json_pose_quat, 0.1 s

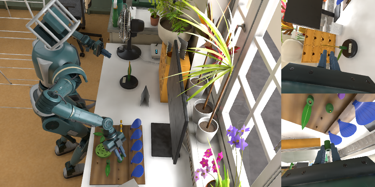R 171 -644 891, 20 -53 -82, 94 35 0, 19. L 401 110 945, 55 -80 -24, -14 20 -97, 11. Base. Camera -127 -1315 2111, 35 61 -71, 89 -44 6
{"right": {"position": [0.171, -0.644, 0.891], "rotation": [0.244, 0.545, 0.784, -0.170], "gripper": 0.019}, "left": {"position": [0.401, 0.110, 0.945], "rotation": [0.181, -0.232, 0.753, -0.589], "gripper": 0.011}, "base": [0.000, 0.000, 0.000]}

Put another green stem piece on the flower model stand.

{"right": {"position": [0.202, -0.607, 0.906], "rotation": [0.253, 0.503, 0.812, -0.157], "gripper": 0.013}, "left": {"position": [0.402, 0.110, 0.946]}}
